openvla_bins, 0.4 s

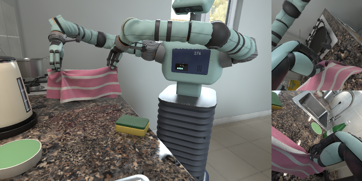R -305 -85 637, -1 98 21, 12 21 -97, 0, tips 14 36 103, 18 47 105, 3 46 105. L -107 -104 716, -33 90 30, 50 43 -75, 0, tips 13 -34 103, 17 -46 104, 4 -46 105. Camera 266, 2 -96 -28

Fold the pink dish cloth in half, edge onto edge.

128 128 127 123 111 146 0 128 128 128 128 128 128 128 128 128 128 128 128 128 128 128 2 128 128 128 128 128 128 128 128 128
